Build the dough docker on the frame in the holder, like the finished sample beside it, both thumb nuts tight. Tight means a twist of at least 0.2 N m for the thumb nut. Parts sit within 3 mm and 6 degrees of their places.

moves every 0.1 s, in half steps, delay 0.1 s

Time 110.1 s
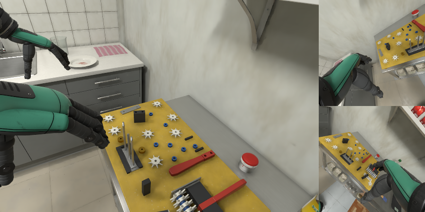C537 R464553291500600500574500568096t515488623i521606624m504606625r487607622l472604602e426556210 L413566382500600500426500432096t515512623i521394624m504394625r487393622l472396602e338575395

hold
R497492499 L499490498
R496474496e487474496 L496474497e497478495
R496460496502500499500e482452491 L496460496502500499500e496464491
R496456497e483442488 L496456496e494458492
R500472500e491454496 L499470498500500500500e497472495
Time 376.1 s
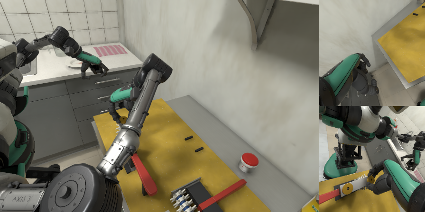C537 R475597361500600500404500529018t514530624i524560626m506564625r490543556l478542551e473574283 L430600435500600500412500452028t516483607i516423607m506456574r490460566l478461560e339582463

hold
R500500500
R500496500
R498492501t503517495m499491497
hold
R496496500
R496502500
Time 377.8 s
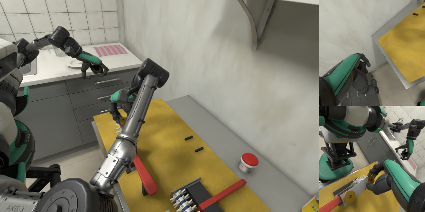C537 R474598361500600499420501559017t515529624i524559626m506563625r490543556l478542551e472574275 L431601435500600500412500452028t516483607i516423607m506456574r490460566l478461560e339582463

R498496505502620499500
R499496507502618499500
R498496505502616499500e469476464
R498496505502616499500t504521494
R500496504500616500500
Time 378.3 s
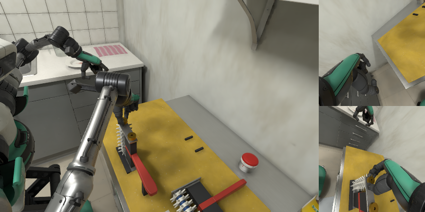C537 R474598362500600499514501599017t513529624i523559625m506563625r490543556l478542551e462571257 L431600435500600500412500452028t516483607i516423607m506456574r490460566l478461560e339582463

R501496506499618498500e488432538
R501496506499620498500
R502496504499622498500
R504496503497622499500e499434604
R502496504497622499500e490436615
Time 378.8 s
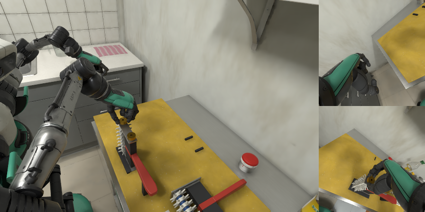C537 R474598362499600501594501535017t513529624i523559626m506564625r490543556l478542551e460556268 L431600435500600500412500452028t516483607i516423607m506456574r490460566l478461560e339582463

R502496504497624499500e478440616
R503496501497624499500
R502496499496624500500t506520494e481472604
R500498500496622500500t505518495i499492497e474476596
R499498498497622499500t502508498i499496498m500495498e471480584
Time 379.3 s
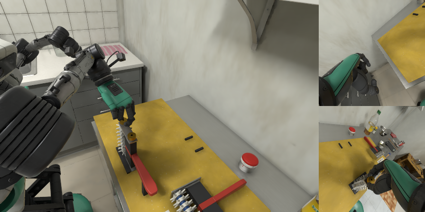C537 R475598362500600501573501432017t513530624i524559626m506564625r490543556l478542551e456543295 L430600435500600500412500452028t516483607i516423607m506456574r490460566l478461560e339582463

R499498498498620501500t499500500i500499500m500501500e466482571
R498498501498552501500t499499500i499500500e471482537
R497498504498458501500t500498500i500501500m500501500
R496498502499396503500t500497500i500502500m500501500e494488447
R496498502501378502500t500496500i500503500m500503500
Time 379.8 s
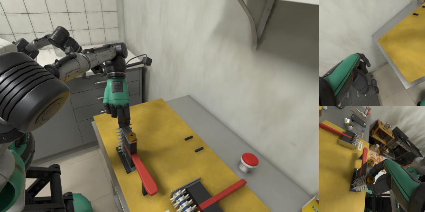C537 R475598362500600500525500403021t513528624i524562626m506567626r490543556l478542551e449539306 L431601435500600500412500452028t516483607i516423607m506456574r490460566l478461560e339582463

R496498502500376500500t501492500i500512499m500509499r500498504l500498504
R496498502500376500500t502494500i500510500m500507500l500499503e530530400
R496498500500376500500i500506500m500503500r500498507l501498506e547560393
R497498499500378500500i500501500m501499500l501500503
R498498496500378500500t501500500l500500503
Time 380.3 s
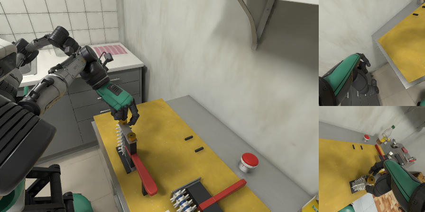C537 R474598363499600500598501480038t514521625i524573626m506575626r490541561l478540555e455544282 L430600435500600500412500452028t516483607i516423607m506456574r490460566l478461560e339582463

R498496496500378500500m500499500r500500502l500500502
R498498496502380499500r500500502l500499503
R498500496502382499500l500500501e508576436
R499500498501382502500r500500501l500500501
R501500497501384502500
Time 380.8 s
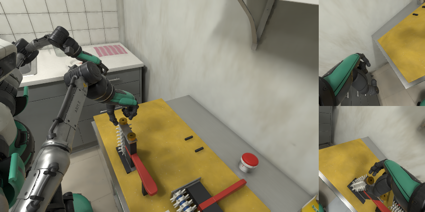C537 R474598362501600499563500578038t515520624i524573626m506573625r490540565l478539559e461565259 L430600435500600500412500452028t516483607i516423607m506456574r490460566l478461560e339582463

R501502497501382502500
R501500497501380502500
R502500499499378503500
R500500500499376503500
R500502500499376503500t500505500i500494500m500495500e538504593
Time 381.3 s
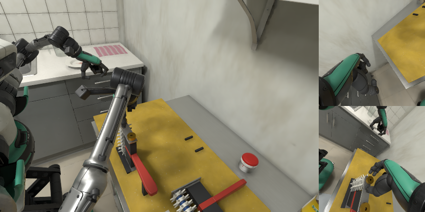C537 R474597361502600500462501592038t515520624i524573626m506573625r490540566l478539560e467575263 L430600435500600500412500452028t516483607i516423607m506456574r490460566l478461560e339582463

R500500500497376504500
R500500500497390504500t500505500i500494500m500495500
R498500501497414504500t500505500i500494500m500495500
R500500500499442503500t500504500i500494500m500495500e505494554
R499498498498466501500t500505500i500494500m500495500
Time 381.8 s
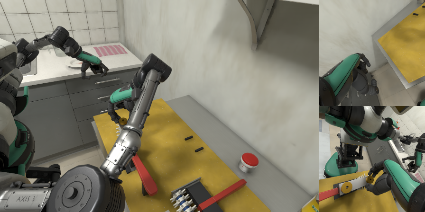C537 R474598361501600501402500518024t515527625i524565626m506567625r490540566l478539560e475576286 L430601435500600500412500452028t516483607i516423607m506456574r490460566l478461560e339582463

R499498498498484501500t500499500i500498499m500495500
R500500500498494501500t500504499i499495499m500498499
Rt501513497i498492498m500496498r500500498l501500498
Rt501520494i498489497m500493496r500500497
Rt501518494l501500497
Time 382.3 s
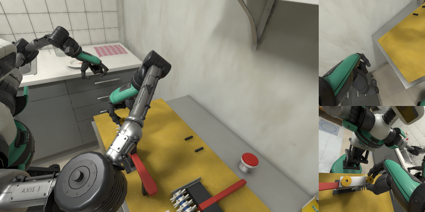C537 R474598361500600500400500502020t516528625i524563626m506563625r490540565l479539559e475575291 L430600435500600500412500452028t516483607i516423607m506456574r490460566l478461560e339582463

R500500500500526500500i498489496r500500497
R498500501500570500500m500492497r500500497l500500498
R497498499500604500500t502518494i498489496l500500498e485500407
R497498499500616500500t502519494r499500497l500501498
R498500501502618499500t503520494l500501498
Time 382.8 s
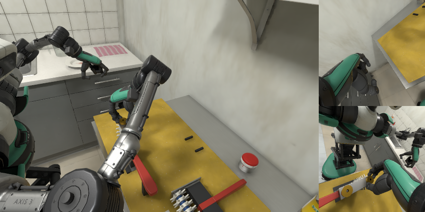C537 R474598361500600499410500544018t515529624i524562626m506562625r491540561l479539555e473576280 L431601435500600500412500452028t516483607i516423607m506456574r490460566l478461560e339582463

R499498503502618499500r500501497l500501498e462496407
R499498503502618499500l500501498
R499498503502618499500
R499500503500618500500r500501499l500501498e469474466
R499500503500618500500
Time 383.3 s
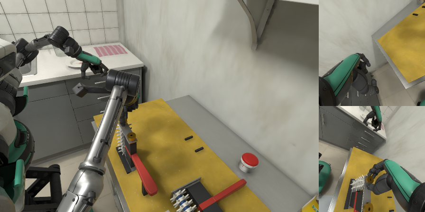C537 R474598362500600499496501600018t514529624i525562626m506562625r490541557l478541552e465574259 L430600435500600500412500452028t516483607i516423607m506456574r490460566l478461560e339582463

R497498504500618500500
R500498504499618498500t504520494r499501499e493438539
R500500504499618498500
R499500503499620498500e492420582
R499500503497620499500t506521494r500501500
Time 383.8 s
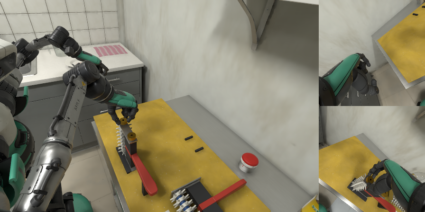C537 R474598362499600500585501552018t514529624i524561625m506562625r490542556l478542551e461561264 L431600435500600500412500452028t516483607i516423607m506456574r490460566l478461560e339582463

R500500504497620499500e486430610
R500500504497618499500
R499500503496618500500e483460609
R499500503496618502500t505519493i497488496m500491496e471460602
R499500503496620502500e462462593
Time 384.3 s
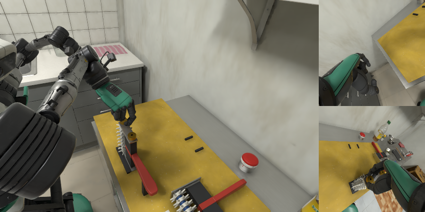C537 R475598362500600501587501450018t515530624i525562626m506563625r490543556l478542551e458546289 L430600435500600500412500452028t516483607i516423607m506456574r490460566l478461560e339582463

R498500501498620501500t502510497i499494498m500495498e462472584
R496500502498618501500t499500500i501500500m500500501e470486573
R497500504498566501500t499499500i500501500m500501500e477490543
R500500504498474501500t500499500i500501500m500501500
R499500503498404501500t501498500i499501499m500501499e494486456
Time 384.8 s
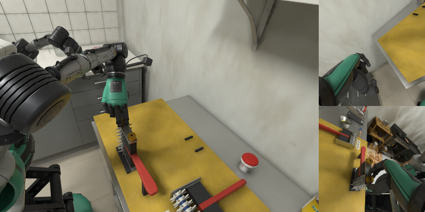C537 R475598362501600500510500401021t514529624i526565626m506565626r490543556l478542551e450539308 L430601435500600500412500452028t516483607i516423607m506456574r490460566l478461560e339582463

R497500499498378501500t500497500i500502500m500502500
R498498501500376500500t500492501i499509500m500508500r500498503l500499503
R499500503500378500500i499508500m500509500r500497504e530530400
R498498501500378500500t500495500i499504500m500505500r500498507l501498506e545556394
R497498499500378500500l501499503
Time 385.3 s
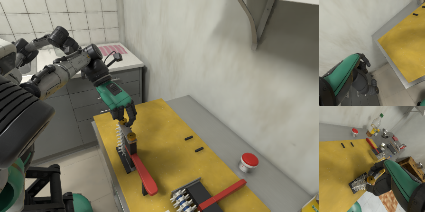C537 R474598363500600500589500455036t515522625i524573626m506573625r490541559l478541553e452540289 L430600435500600500412500452028t516483607i516423607m506456574r490460566l478461560e339582463

R499496498500378500500m500499500r500500504
R496500497500378500500l500500502
R496500497500380500500r500500502
R499500498501382502500
R501500497501384502500r500500501l500500501e506564454
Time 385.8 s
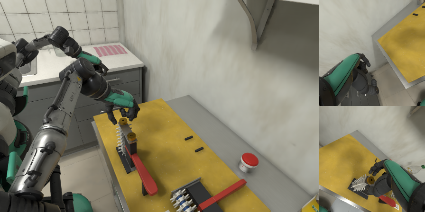C537 R474598362501600499580500560038t515521624i524573626m506573625r490540565l478540558e460560263 L430600435500600500412500452028t516483607i516423607m506456574r490460566l478461560e339582463

R503502496501384502500l500500501
R501500497501384502500
R501500497500384504500
R502500499500384504500e535516552
R500500500500380504500l501499501
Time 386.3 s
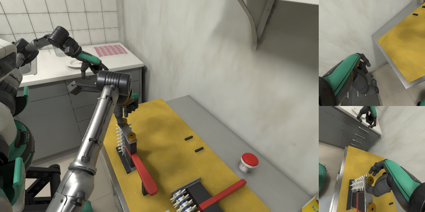C537 R474598362502600499487501599038t515521624i524573626m506573625r490540566l478540559e464573259 L430600435500600500412500452028t516483607i516423607m506456574r490460566l478461560e339582463

R500500500499378503500t500504500i500494500m500496500e538502588
R500500500499376503500t500505500i500493500m500495500
R498498501497384504500i500493499m500495500e527496607
R498498501497408504500t500504500i500493499m500495500
R498498501496434502500t500504500i500494500m500495500
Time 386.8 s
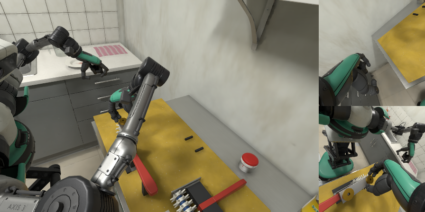C537 R474598361501600501407501536028t515525624i524566626m506569625r490540566l479539560e473574281 L431600435500600500412500452028t516483607i516423607m506456574r490460566l478461560e339582463

R500500500496460502500t500504500i500498500m500495500
R500500500498480501500t500499500i499501500m500495500
R500502500498492501500m500495500
Rt500507499i499495499m500498499
R500500500t501515496i499491498m500496497r500500497l500500498
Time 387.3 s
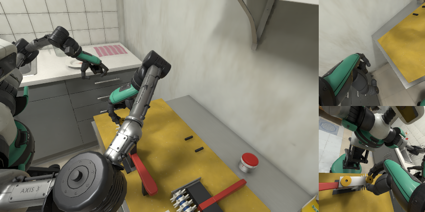C537 R474598362500600501400500502023t515526625i524564626m506562626r490540566l479539560e475574291 L430600435500600500412500452028t516483607i516423607m506456574r490460566l478461560e339582463

Ri499493498l501500497
Rt501515496i499492498m500494498r500500497
R498500501500502500500m500494498r500500497l501501497
R498500501500534500500t501515496i499491497m500493497r500500497e495494467
R498500501500580500500r500500497l500500498
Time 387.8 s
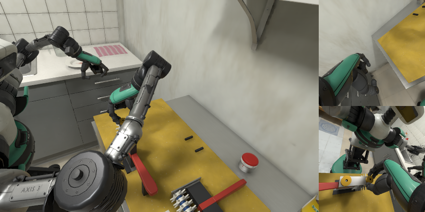C537 R474598362500600500400500503019t516528624i524562626m506562625r490540562l479539556e475574291 L430600435500600500412500452028t516483607i516423607m506456574r490460566l478461560e339582463

R500500500502608499500t501516495r500500497l500500498
R500500500502616499500t501517495l500500498e474498399
R498498501500618500500t502518494i498492497m500493497r500501498l500501498
R499500503502618499500t503520494i498490497m500491497r500501498
R499500503502618499500i498491497l500501499e460490426
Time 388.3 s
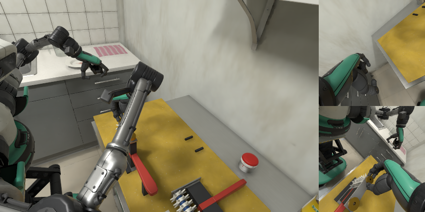C537 R474598362500600499440501580019t514528624i524561625m506562625r490540558l479540553e469574269 L430600435500600500412500452028t516483607i516423607m506456574r490460566l478461560e339582463

R499498503502618499500t504521494m499492497r499501499l500501499
R499498503502616499500
R499500503502614499500e476462492
R499500503500614500500r500502499l500501499
R497500504499616498500
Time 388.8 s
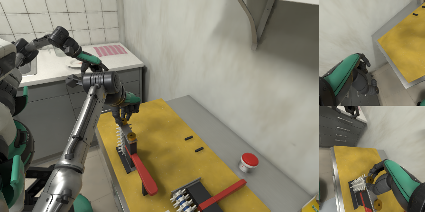C537 R474598362499600500540500592018t514528624i523561625m506562625r490541557l478541551e461568257 L430600435500600500412500452028t516483607i516423607m506456574r490460566l478461560e339582463

R497500504499618498500
R499500503497620499500
R499500503497620499500
R498500501497618499500
R498500501497618499500t506520494m500490496e480444611
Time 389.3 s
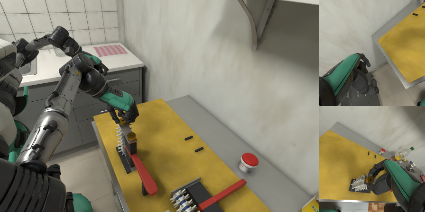C537 R474598362499600501600501509018t513529624i523561625m506563625r490543556l478542551e459552274 L430600435500600500412500452028t516483607i516423607m506456574r490460566l478461560e339582463

R498502501496620500500
R496502502496620500500e478468603
R497502504496618502500t505518494m500491496e469472594
R497502504498618501500t502509498i499495499m500495499e465476582
R496500502498616501500t499500500i500499500m499500500e472488570
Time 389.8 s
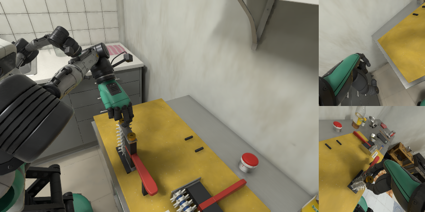C537 R474598362500600501556501417018t516530624i524562625m506563625r490543556l478542551e454541299 L430600435500600500412500452028t516483607i516423607m506456574r490460566l478461560e339582463

R497500504498558501500t499499500i500500499m500501500e480490537
R499500503498464501500t499498500i500501500m500501500
R498498501498400501500t500497500i499501500m500501500e495488451
R498498501498378501500t500496500i499502500m500503500
R499498503500376500500t500493500i500508499m500508499r500499502l500499501e508504413
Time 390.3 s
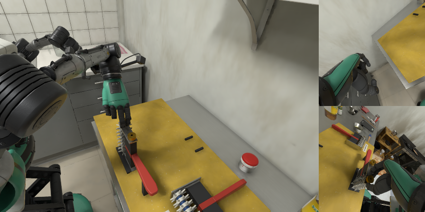C537 R474598362500600500543500410024t515527624i524566626m506566626r490543556l478542551e449538303 L431601435500600500412500452028t516483607i516423607m506456574r490460566l478461560e339582463

R499498503500376500500t500495500i500509499m500508499r500498506l501498505e528528401
R498498501500376500500i500505500m500505500r500499504l501497505e544556393
R498498501500378500500m500501500r500497504l501498505e549578393
R497500499500378500500m500499500r500498504l500500503
R497500499500378500500l500500503
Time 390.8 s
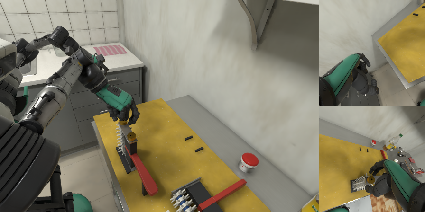C537 R474598363499600500600501500038t515521624i523574625m506574625r490541561l479539556e457548277 L430600435500600500412500452028t516483607i516423607m506456574r490460566l478461560e339582463

R499500498500380500500e510580414
R499500498500382500500r500500502
R499500498501382502500r500501501l501500501
R501498497501384502500r500501501e512550480
R503498496501384502500
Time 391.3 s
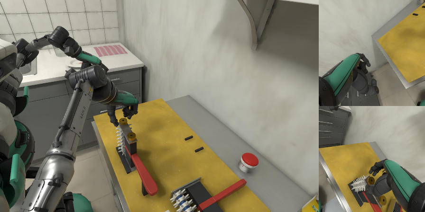C537 R473598362501600499546501589038t515521624i523573625m506573625r490540565l479539559e461568258 L430600435500600500412500452028t516483607i516423607m506456574r490460566l478461560e339582463

R502498499502384504500
R500500500500382504500e535516552
R500500500499378503500
R500500500499376503500t500504500i500496500m500496500e537500591
R500502500499376503500t500505500i500495500
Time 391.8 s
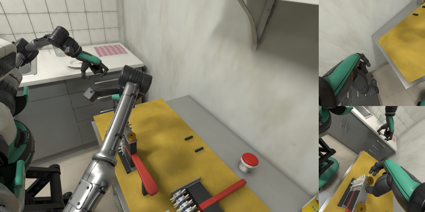C537 R474598362502600500445501584038t515521624i523573625m506573625r490540566l479539560e469574267 L430600435500600500412500452028t516483607i516423607m506456574r490460566l478461560e339582463

R500500500499386503500i500495500m500496500
R500498500497410504500t500504500i500495500m500496500e515500582
R499498498496438502500t500504500i500495500m500496500
R497498499498462501500t500504500i500495500m500496500
R498500501498480501500t500499500i500495500m500496500
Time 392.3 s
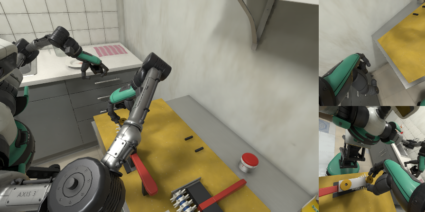C537 R474598362500600501401500511024t515527624i523565625m506567625r490540566l479539560e474574288 L431601435500600500412500452028t516483607i516423607m506456574r490460566l478461560e339582463

Ri500499500m500496501
R500500500m500496501
Rm500495500
Rt500505499i500497499m500498499
Rt501511497i499493498m500496497r500500498l500500498
Rt501517495i499491497m500493496r500500497
Rt501514497i499492498m500493497r500500497l501500497
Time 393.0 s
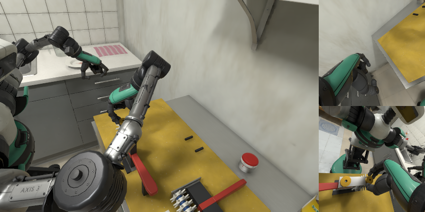C537 R474598362500600500400500502020t515527624i524563625m506561626r490540565l479539559e475574291 L430600435500600500412500452028t516483607i516423607m506456574r490460566l478461560e339582463

Rr500500497
Rr500500497l501500498
Rr500500497l500500498
hold
R500500500500502500500r500501497l500500498
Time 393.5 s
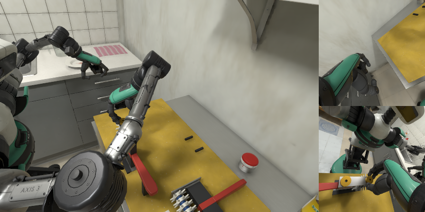C537 R474598362500600500400500503019t515528624i524562625m506561625r490540560l479539555e475574291 L430600435500600500412500452028t516483607i516423607m506456574r490460566l478461560e339582463

R500500500500538500500
R500502500500584500500l500501498e490496427
R500500500500610500500t501514496r499501498
R500500500502618499500t501516495i498491497
R501500502502618499500t503518495i498490497m500492497r500501499l500501499e467500403
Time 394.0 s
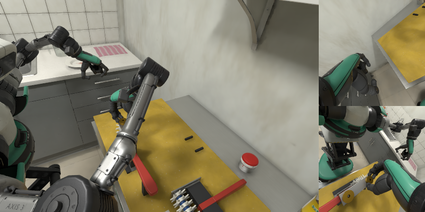C537 R474598362500600499419501559018t514528624i524562625m506561625r490541557l479540552e473574279 L430600435500600500412500452028t516483607i516423607m506456574r490460566l478461560e339582463

R501500502502618499500t503519494r500502499
R499500503502618499500l500501499e460486429
R499500503502618499500t503519494
R499500503502616499500
R497500504502614499500
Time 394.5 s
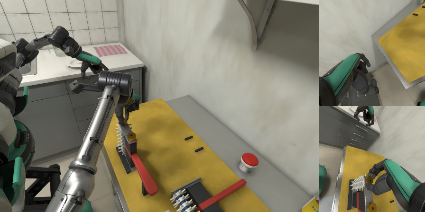C537 R475598362500600499512501599018t514528624i524561625m506560625r490543556l478542551e463572259 L430600435500600500412500452028t516483607i516423607m506456574r490460566l478461560e339582463

R497500504500614500500t505520494e484446517
R497500504499616498500
R498500501499618498500
R498500501499620498500e487420585
R498500501497620499500t507520494
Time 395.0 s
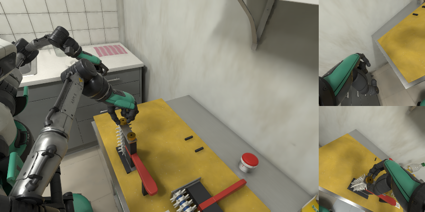C537 R475598362499600501592501539018t513528624i524561625m506561625r490543556l478542551e460559264 L431600435500600500412500452028t516483607i516423607m506456574r490460566l478461560e339582463

R496500502497620499500e482430610
R497500504497618499500
R497502504497618499500i497490496e481460608
R497502504498618501500
R497502504498618501500t505517495m500492497e474478591
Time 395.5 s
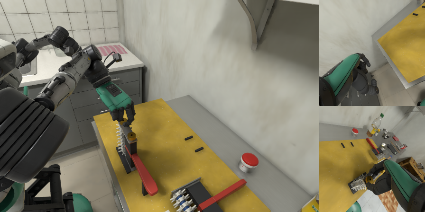C537 R474598361500600501578501437018t515529624i524562625m506561625r490543556l478542551e456543290 L430600435500600500412500452028t516483607i516423607m506456574r490460566l478461560e339582463

R497502504498618501500t501508498i499495499m500497499e473484581
R496500504498616501500t499500500i501499500m500501500e473488572
R497500504498550501500t499499500i501500500e480490535
R502500504498456501500t500498500i500501500m500501500
R501502502501396502500t500497500m500501500e498490447
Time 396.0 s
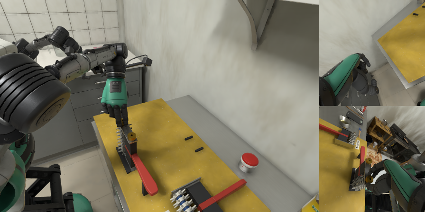C537 R474598362500600500516500401021t515528624i525565626m506563626r490543556l478542551e450539307 L431601435500600500412500452028t516483607i516423607m506456574r490460566l478461560e339582463

R499500503501378502500t500496500i499502500m500503500
R500500504500376500500t500492500i499508499m500511499r500498504l501498504e508504413
R500500504499376498500t500495500i499509499m500511499r500499504l500499503e529530402
R499500503500378500500i500505499r500498507l501498506e547558393
R498498501500378500500m500501500r500500504e551580392
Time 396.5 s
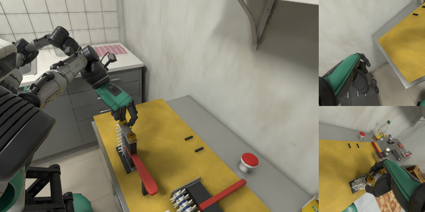C537 R474598363500600500595500470039t515521624i524574625m506575625r490542559l478540554e452541288 L430600435500600500412500452028t516483607i516423607m506456574r490460566l478461560e339582463

R497498499500378500500i500499500m500498500r500500503l501499504
R497500499500380500500m500497500r500500502
R497500499501380502500r500500502e510580412
R498500496501382502500l500500501
R500500496503384501500r500499501
